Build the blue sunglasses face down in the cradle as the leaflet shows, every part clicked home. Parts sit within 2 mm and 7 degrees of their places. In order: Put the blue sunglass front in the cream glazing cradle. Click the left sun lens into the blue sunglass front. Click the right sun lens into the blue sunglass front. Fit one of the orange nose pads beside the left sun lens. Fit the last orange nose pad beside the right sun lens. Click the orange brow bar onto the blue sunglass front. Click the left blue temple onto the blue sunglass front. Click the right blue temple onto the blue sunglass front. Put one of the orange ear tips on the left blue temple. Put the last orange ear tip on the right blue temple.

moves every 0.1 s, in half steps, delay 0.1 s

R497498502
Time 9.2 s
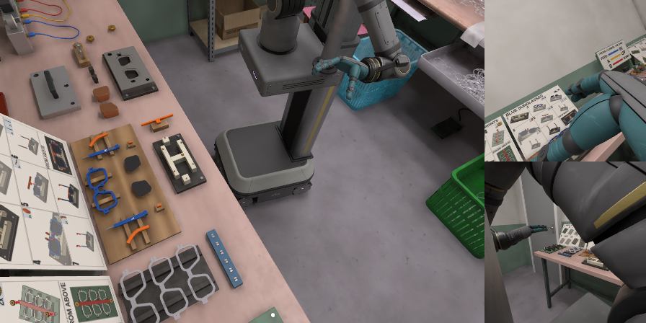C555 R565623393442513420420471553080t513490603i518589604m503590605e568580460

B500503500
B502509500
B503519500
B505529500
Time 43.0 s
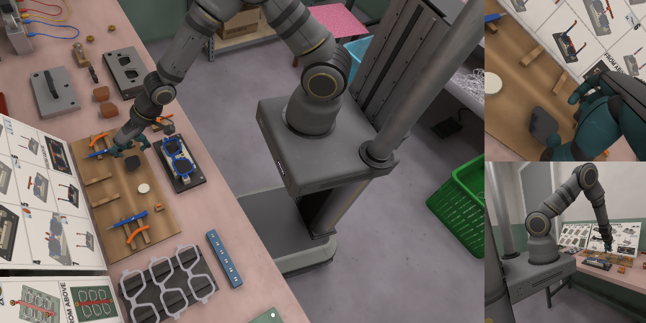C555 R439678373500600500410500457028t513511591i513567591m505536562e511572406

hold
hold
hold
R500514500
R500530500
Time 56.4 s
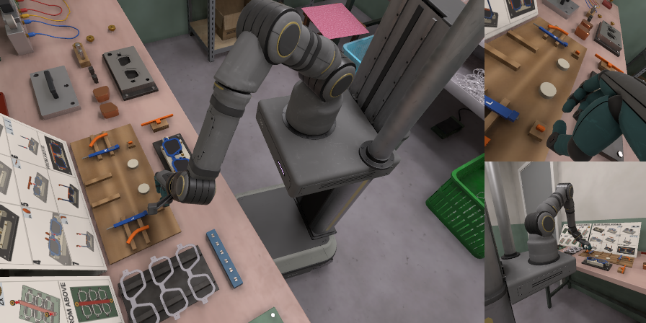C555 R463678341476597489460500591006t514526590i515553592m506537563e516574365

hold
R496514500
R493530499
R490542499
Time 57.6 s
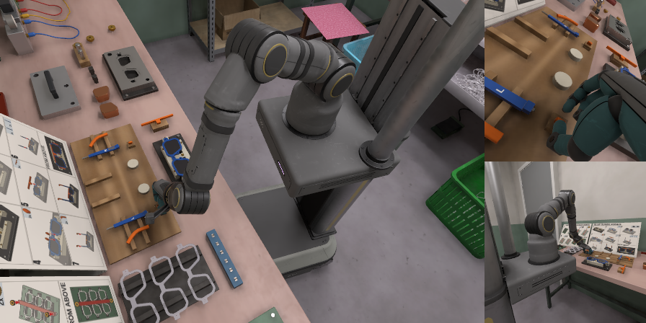C555 R460688341476597490460500591006t514526590i515553592m506537563e512581361

hold
Rt500503500i500497500
Rt500505500i500495500
Rt500505500
Ri500495500
Rt500502500i500495500
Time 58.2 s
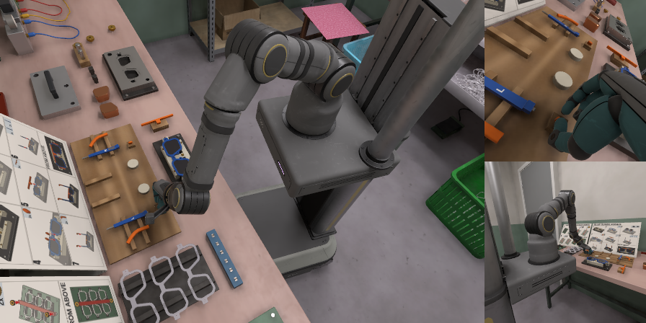C555 R460688341476597489460500591000t514530590i515549592m506537563e512582361

Rt500502500i501495500
Rt500498500i500499500
Rt501501498i501498498m500500499
Rt501503497i501497497m500500497
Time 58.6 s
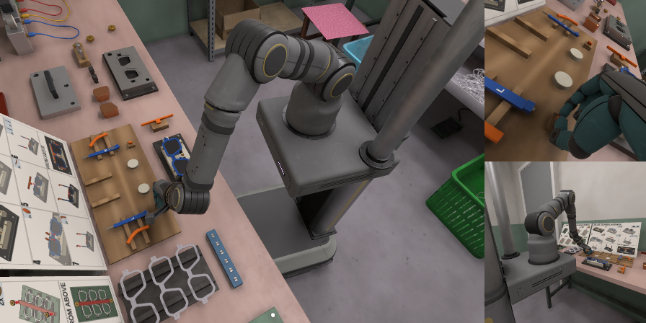C555 R460688341476597489460500591000t514531591i516545592m506537563e512582361

Rt501505498i501495497
Rm500500497
Rm500500497
Ri500496498
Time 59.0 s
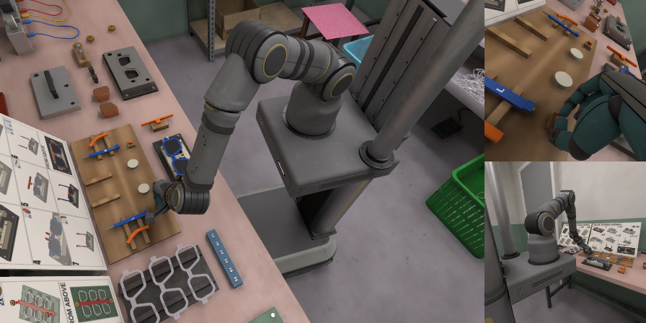C555 R460688341476597489460500591000t515531590i516545591m506537560e512582361

Rm500500497
hold
hold
R499484503i501496498m500500498
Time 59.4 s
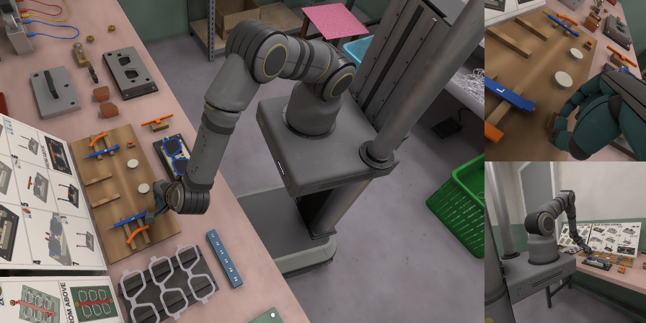C555 R460688341476597489460500591000t515530590i516545591m506537557e512582361

R501468506
R504442516
R509426532m500501498
R516426557
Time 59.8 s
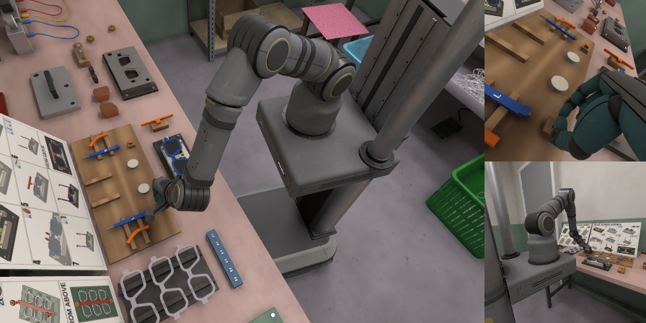C555 R460684341476597489460500591000t515531590i516545592m506537554e513579363

R524436583
R532458601500502500500
R535478611
R535494616
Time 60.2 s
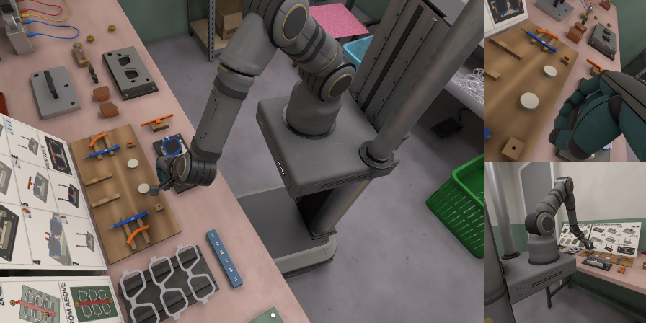C555 R464674352476596489459500591000t515531590i516545592m506538553e519568371

R535506611
R532520597
R525534578
R515542551
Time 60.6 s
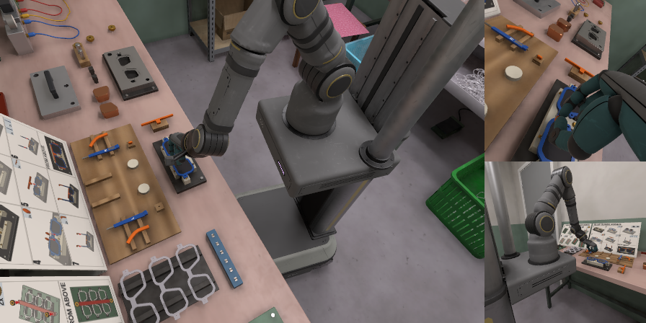C555 R469674369476596489460500592000t515531590i516545592m506538553e524562377

R509544529
R502532512
hold
hold
